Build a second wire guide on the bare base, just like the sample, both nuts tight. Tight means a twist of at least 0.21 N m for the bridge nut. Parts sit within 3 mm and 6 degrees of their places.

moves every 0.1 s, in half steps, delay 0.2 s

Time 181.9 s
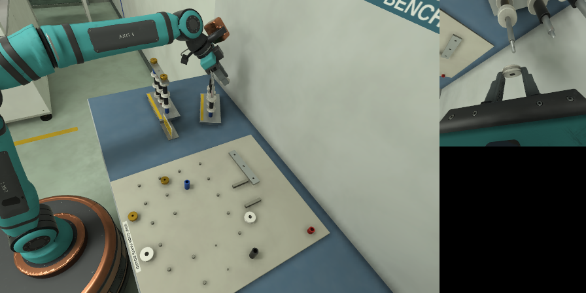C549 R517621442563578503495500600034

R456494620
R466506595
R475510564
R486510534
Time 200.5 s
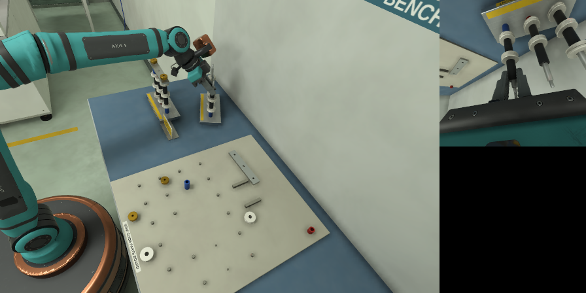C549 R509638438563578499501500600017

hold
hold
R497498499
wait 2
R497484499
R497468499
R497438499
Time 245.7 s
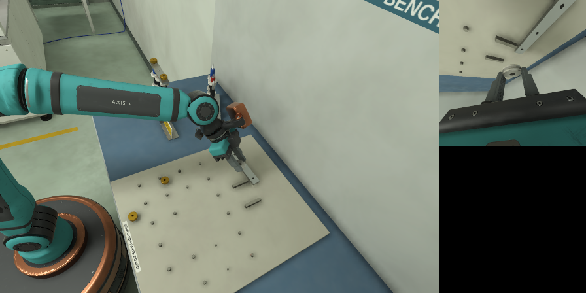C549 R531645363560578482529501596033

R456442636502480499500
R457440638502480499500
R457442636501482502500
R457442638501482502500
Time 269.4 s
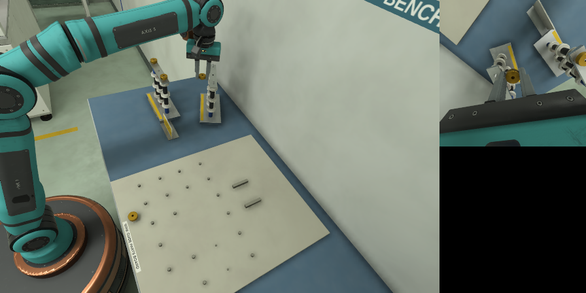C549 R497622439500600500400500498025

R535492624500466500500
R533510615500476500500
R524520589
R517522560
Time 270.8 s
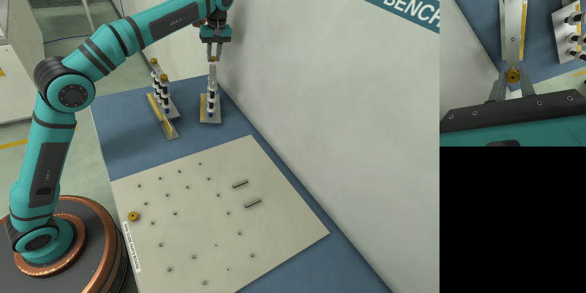C549 R506622468500600500404500471025

R499522498
R499518498
R499516498
hold
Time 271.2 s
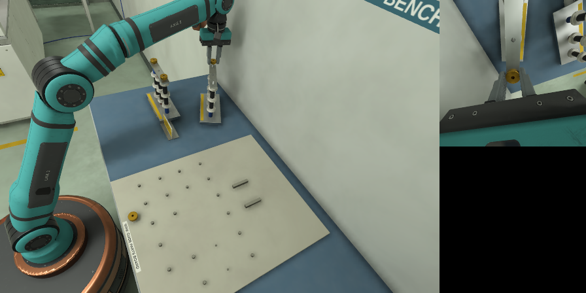C549 R506625468500600500404500471025

hold
hold
R498500499500538500500
R498500499500576500500
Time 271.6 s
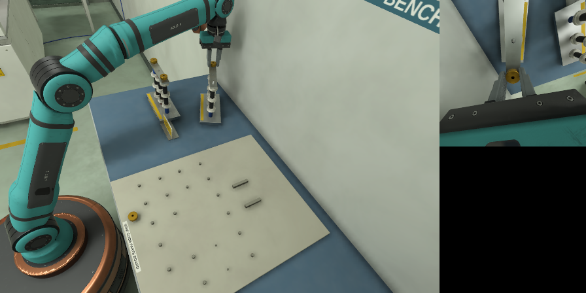C549 R506627468500600500404500472025

R498500500500606500500
R498500500500618498500
R500500498500622498500
R500500498500618498500
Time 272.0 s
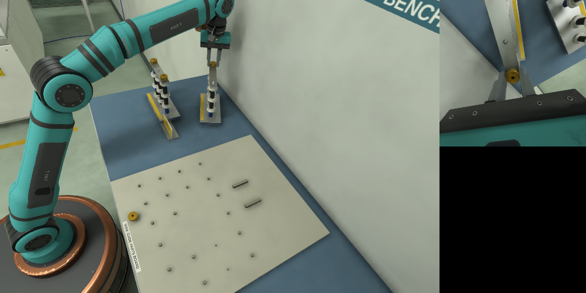C549 R506627468500600500400500510025

R499500498499588498500
hold
hold
hold
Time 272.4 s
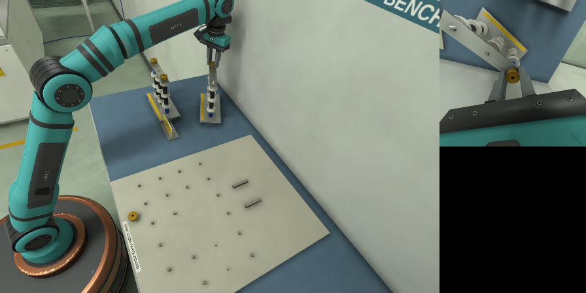C549 R506627468500600500420500560025

hold
hold
R499498499500500500500
hold
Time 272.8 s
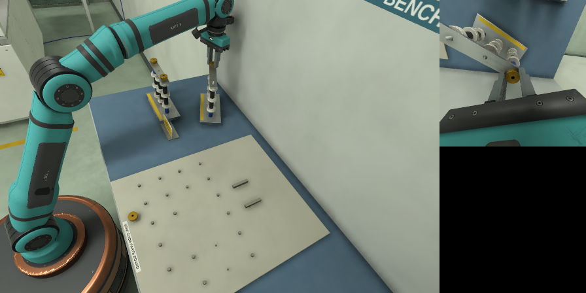C549 R506627468500600500426500567025

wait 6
R499498499500494500510
R499498499500458500509
R499500499500418500500
R499498498500386500500
R499498498500370500500
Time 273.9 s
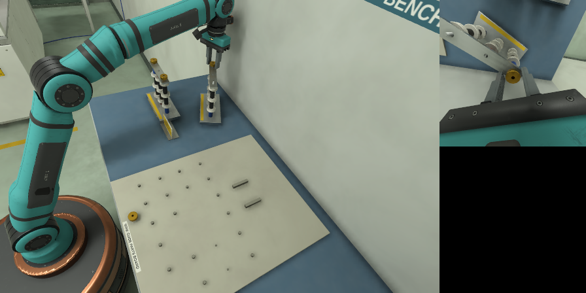C549 R506627468499600500419500559034

R499498498500364500500
R500498498500362500500
R498496498500362500500
R498496500500364500500
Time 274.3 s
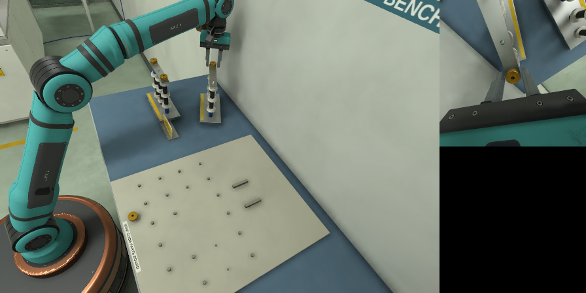C549 R506628468500600500401500483034

R498496499500364500500
R498498499500362500500
R499498499500362500500
R499498498500368500500
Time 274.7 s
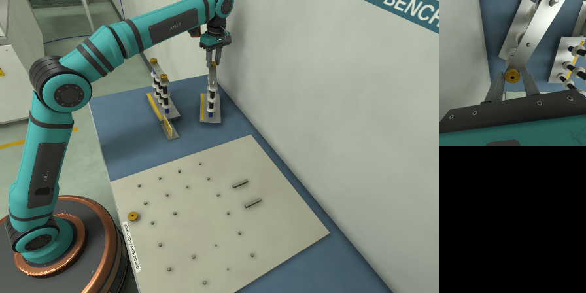C549 R506627468500600500433500426034

R499498498500404500500
R499498498500444500466
hold
R498496498500502500500
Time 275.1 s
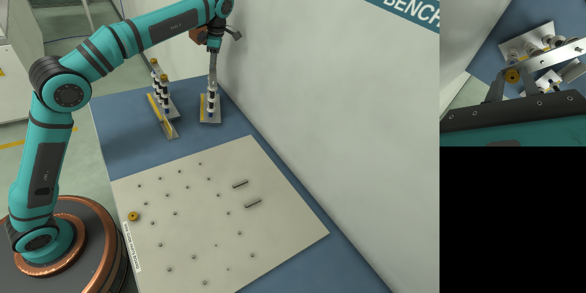C549 R506628468500600500492500400034

R498496498498542500500
R498496498498584500500
R498496498500616500500
R498496498500632500500
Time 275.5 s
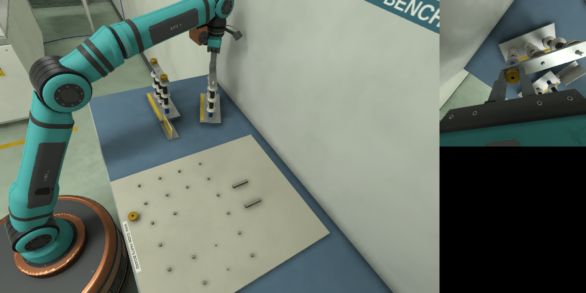C549 R506628468500600500480500402025

R497496497500636500500
R498496497500636500500
R499496499500638500500
R498496499500638500500
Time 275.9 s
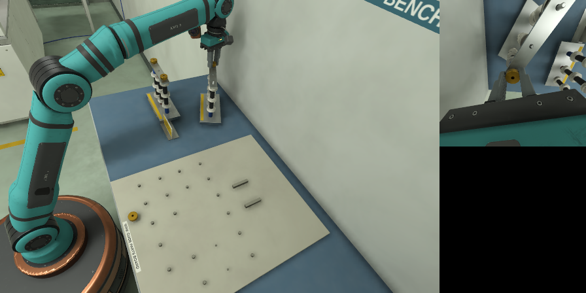C549 R506628468500600500420500441025

R499496497500638500500
R499496498500638500500
R498496498500638500500
R500496498500630500500
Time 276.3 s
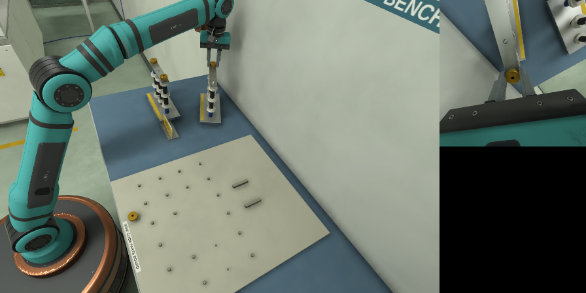C549 R506628468500600500401500512025

R499496498500596500500
hold
hold
hold
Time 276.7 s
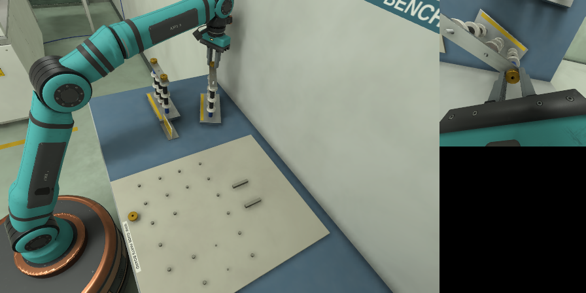C549 R506628468500600500422500563025

hold
hold
R499496499500458500510
R499496499500416500509
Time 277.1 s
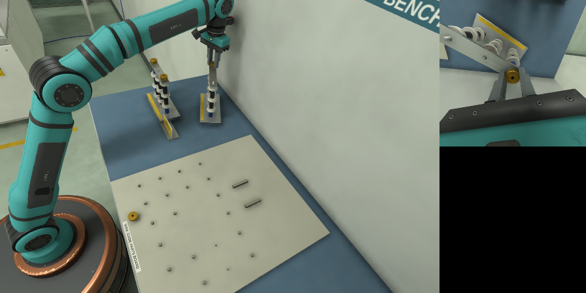C549 R506628468500600500426500567025

R499496498500380500500
R499498498500368500500
R499498498500364500500
R500498498500362500500
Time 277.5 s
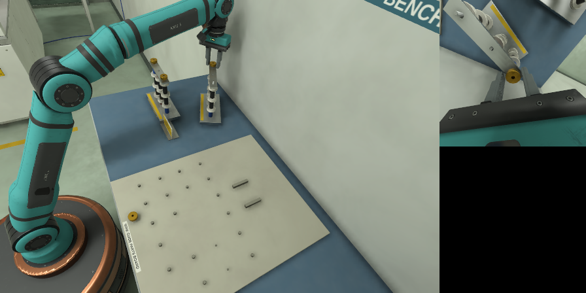C549 R506627468500600500405500530034

R498498498500362500500
R498496498500362502500
R498496499499362502500
R498498499499362502500
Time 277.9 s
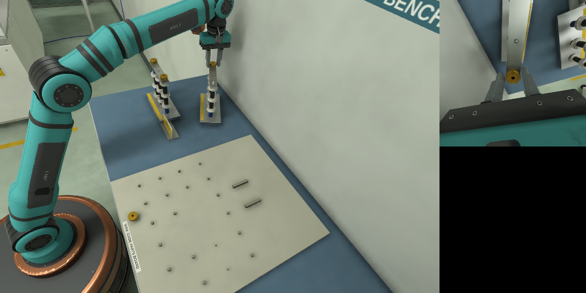C549 R506628468501600500410501456034

R499498499500362500500
R497498500500370500500
R497496499500404500500
R498498499500444500466
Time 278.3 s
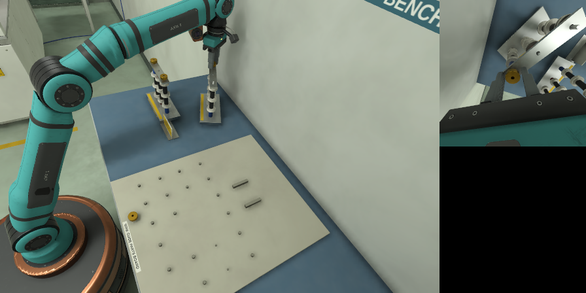C549 R506627468500600500465500406034

hold
R498498498500502500500
R498498498500542500500
R498498498500584500500
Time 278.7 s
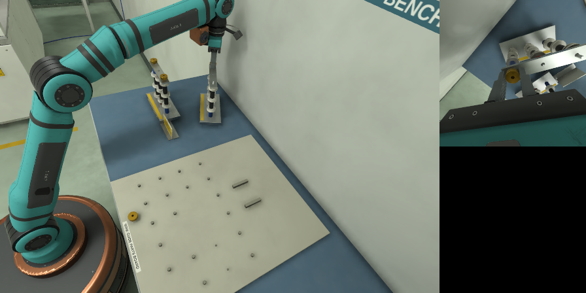C549 R506627468500600500497500400026

R498498498498616500500
R498498498500632500500
R499498496500636500500
R499498498500636500500
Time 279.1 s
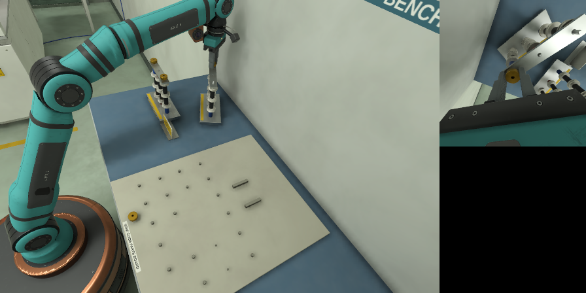C549 R506627468500600500455500411026

R499498499500636500500
R500498497500638500500
R499498497500638500500
R499498498500638500500
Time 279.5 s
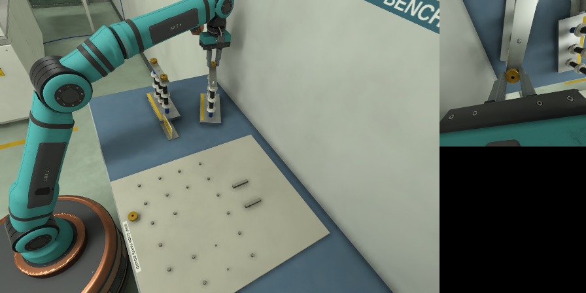C549 R506627468500600500406500465026

R498496498500638500500
R500496498500630498500
R499496498499596498500
hold
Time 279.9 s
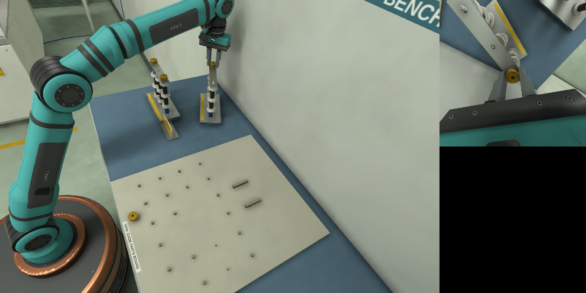C549 R506628468500600500412500548025

hold
R499496499500508500500
hold
hold
